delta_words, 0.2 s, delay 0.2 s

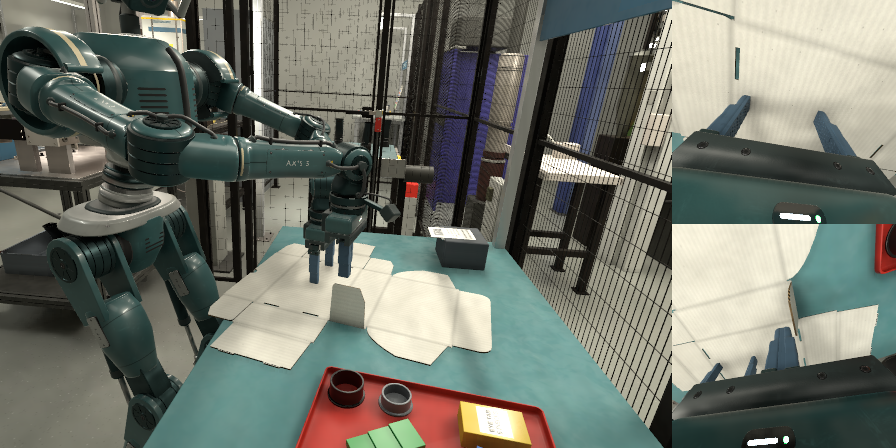R 34 339 694, 1 100 0, -33 0 -94, 0. L -12 427 872, 0 100 0, -32 0 -95, 90. Base. Camera 442, 2 34 94, 100 -5 0

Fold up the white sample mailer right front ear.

R left 79 up 3 near 50 tipaway 0 open 1 L down 12 away 1 tipaway 0 open 1 B500500500
